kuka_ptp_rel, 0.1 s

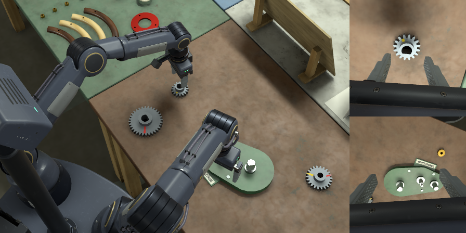R joints -16 -7 -21 115 -24 71 3, 318 -313 254, 0 0 -100, 0 100 0, 110. L joints -19 72 1 44 -21 72 -3, 629 4 79, 0 0 -100, 50 87 0, 58. Torso joints 537. Camera -258 -590 1569, 43 30 -85, 53 -85 -4

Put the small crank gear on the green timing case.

L: PTP_REL {A1 0.29, A2 0.46, A3 0.02, A4 0.41, A5 0.03, A6 -0.97, A7 -0.01}
L: GRIP(56.4)
